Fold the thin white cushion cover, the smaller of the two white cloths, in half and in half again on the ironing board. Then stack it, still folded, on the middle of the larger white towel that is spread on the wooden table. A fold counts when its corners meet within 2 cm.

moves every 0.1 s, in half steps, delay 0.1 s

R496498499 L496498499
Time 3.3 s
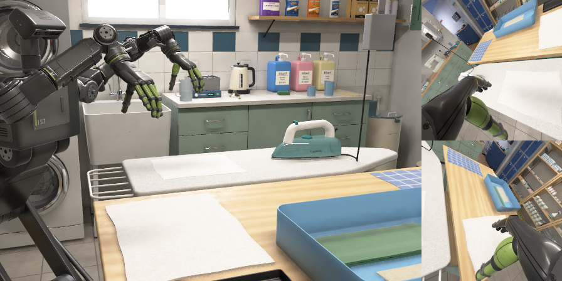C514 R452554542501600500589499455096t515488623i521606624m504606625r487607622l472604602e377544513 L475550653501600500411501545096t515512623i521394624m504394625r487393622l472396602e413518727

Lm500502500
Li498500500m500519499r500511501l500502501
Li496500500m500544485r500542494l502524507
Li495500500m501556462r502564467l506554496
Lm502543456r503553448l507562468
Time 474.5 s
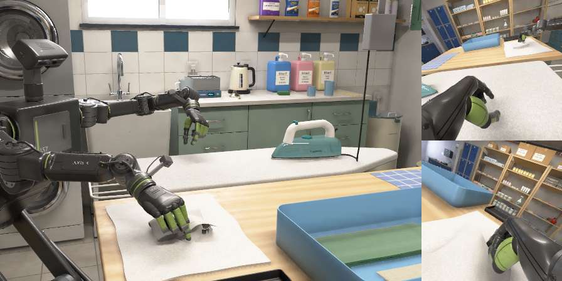C514 R487614473545588484552459425000t521544580i517548624m506544574r490540566l478539560e376583511 L481600644476589461436515575017t515476624i515431625m506457574r490460566l479461560e424580730

hold
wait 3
R494498497i500501500
R491498494
R489498492i500501500
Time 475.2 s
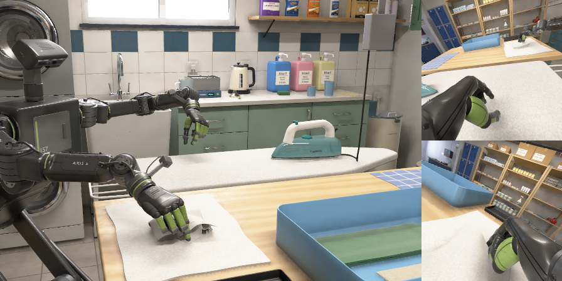C514 R487614473545588484552459425000t521544580i517548624m506544574r490540566l478539560e376583511 L481600644476589461436515575017t515476624i515431625m506457574r490460566l479461560e424580730

R490500490
R489498492i500499500
R489498492
R489498492i500498499
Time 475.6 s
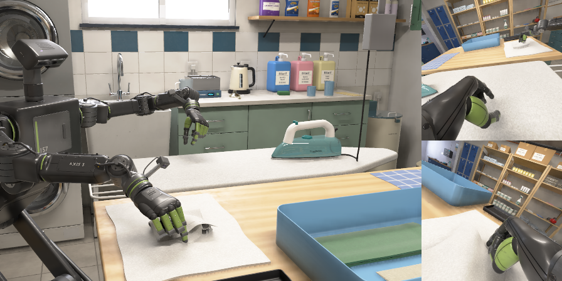C514 R485614471545588484552459425000t521544580i517548624m506544574r490540566l478539560e374583510 L481600644476589461436515575017t515476624i515431625m506457574r490460566l479461560e424580730

R491498494i501497498
R493498497i501496498
Ri500501501
Ri499503502
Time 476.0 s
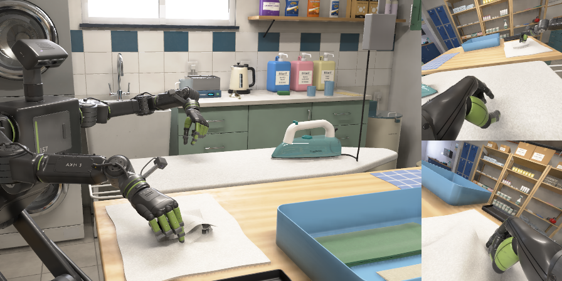C514 R484614470545588484552459425000t521544580i518545623m506544574r490540566l478539560e373583509 L481600644476589461436515575017t515476624i515431625m506457574r490460566l479461560e424580730

hold
R498496500
R500488500e506488503
R502480500
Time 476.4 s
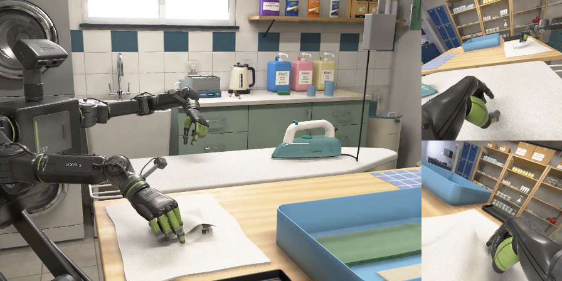C514 R484614470545588484552459425000t521544580i517548625m506544574r490540566l478539560e373583509 L481600644476589461436515575017t515476624i515431625m506457574r490460566l479461560e424580730

R511482506
R520490514
R517502516
R508510510
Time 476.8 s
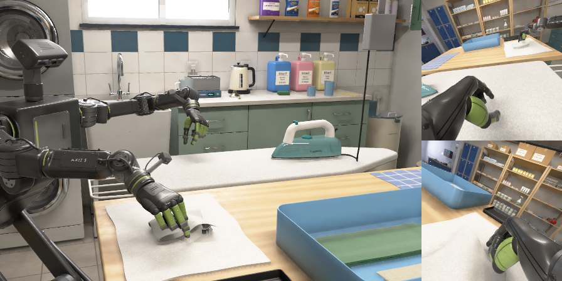C514 R488611472545588484552459425000t521544580i517548625m506544574r490540566l478539560e376581511 L481600644476589461436515575017t515476624i515431625m506457574r490460566l479461560e424580730

R501514504
R498510502
R496506501
R496504499
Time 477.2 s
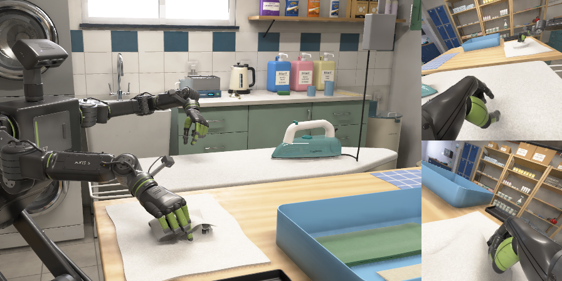C514 R488614473545588484552459425000t521544580i517548625m506544574r490540566l478539560e378582513 L481600644476589461436515575017t515476624i515431625m506457574r490460566l479461560e424580730

R496504499
hold
hold
R494504497
R493504495i500498499
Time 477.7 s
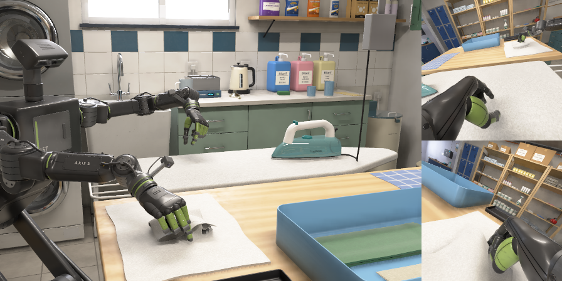C514 R488614473545588484552459425000t521544580i517549625m506544574r490540566l478539560e377582512 L481600644476589461436515575017t515476624i515431625m506457574r490460566l479461560e424580730

R491502492
R491502492
R491502492
R491504492i500498499
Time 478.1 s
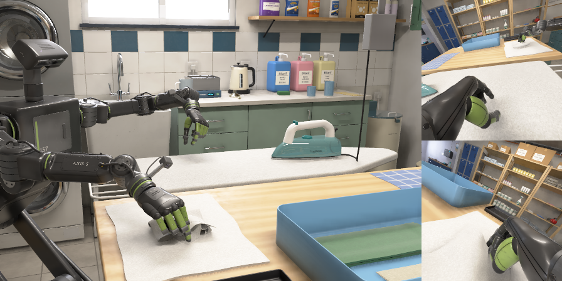C514 R487614472545588484552459425000t521544580i517547624m506544574r490540566l478539560e377582512 L481600644476589461436515575017t515476624i515431625m506457574r490460566l479461560e424580730

R489504492
R489502492i500498499
Ri500498500
hold
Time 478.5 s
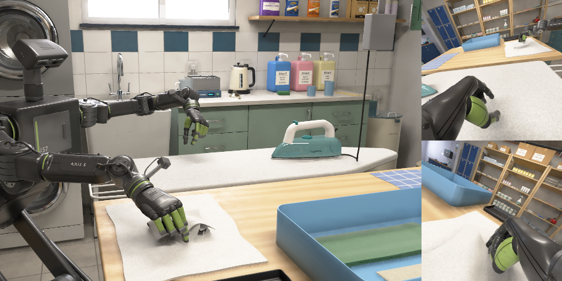C514 R486614471545588484552459425000t521544580i518546623m506544574r490540566l478539560e375583511 L481600644476589461436515575017t515476624i515431625m506457574r490460566l479461560e424580730

hold
Ri500502500
Ri500503501
hold
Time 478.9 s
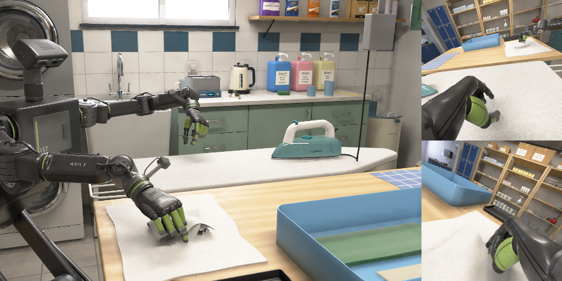C514 R486614471545588484552459425000t521544580i518546623m506544574r490540566l478539560e375583511 L481600644476589461436515575017t515476624i515431625m506457574r490460566l479461560e424580730

Ri500501500
R500502500i499501500
R504504503
R505502505i500498500
R505502507i500497499
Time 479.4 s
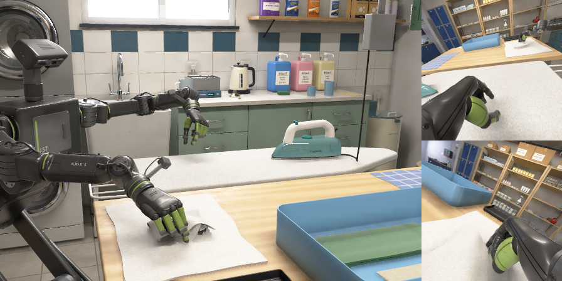C514 R487614471545588483552459425000t521544580i517546624m506544574r490540566l478539560e376583511 L481600644476589461436515575017t515476624i515431625m506457574r490460566l479461560e424580730

R507502507i501496499
R507502507i500499499
R507502507i500499499
R505502507i500499499
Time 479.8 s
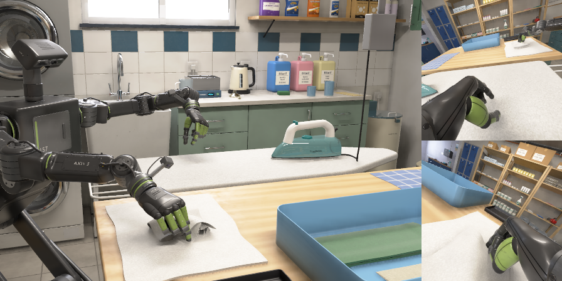C514 R488614472545588483552459425000t521544580i518545624m506544574r490540566l478539560e377583512 L481600644476589461436515575017t515476624i515431625m506457574r490460566l479461560e424580730

R504496503i500499499
R502490500
R496478497i500500499
R489466494500502502500i500501500
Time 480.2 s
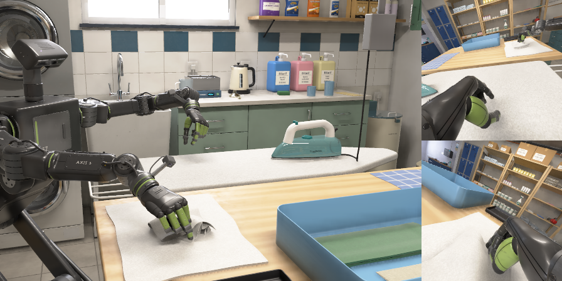C514 R489613473545588484552459425000t521543580i518544623m506544574r490540566l478539560e379582514 L481600644476589461436515575017t515476624i515431625m506457574r490460566l479461560e424580730

R478452490501504504500
R469446490503506505500i500502501
R459444492505506505500e474466479
R453448499505506507500e472464476
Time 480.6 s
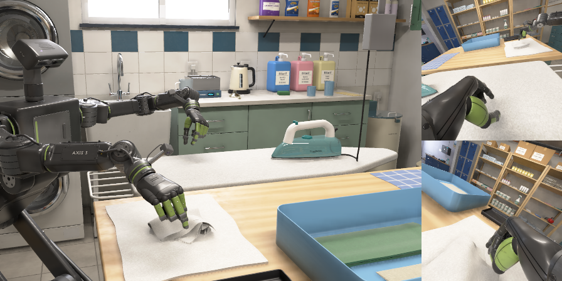C514 R486605471542589483551461423000t521543580i518544623m506544574r490540566l478539560e376578511 L481600644476589461436515575017t515476624i515431625m506457574r490460566l479461560e424580730

R451452503507508507500i499502501
R451456509509508506500i499502501
R451464511507508503500
R457470512506506503500
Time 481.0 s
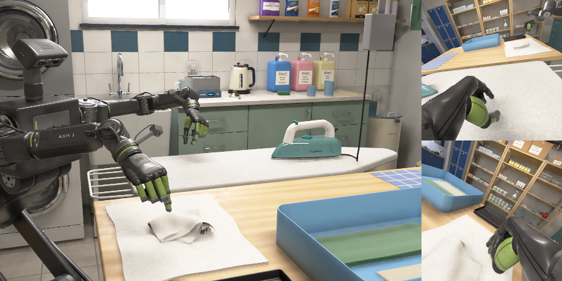C514 R476595472537592485548467419000t521544580i517547624m506544574r490540566l478539560e369571506 L481600644476589461436515575017t515476624i515431625m506457574r490460566l479461560e424580730

R474482507
hold
R498500498502500500500
hold
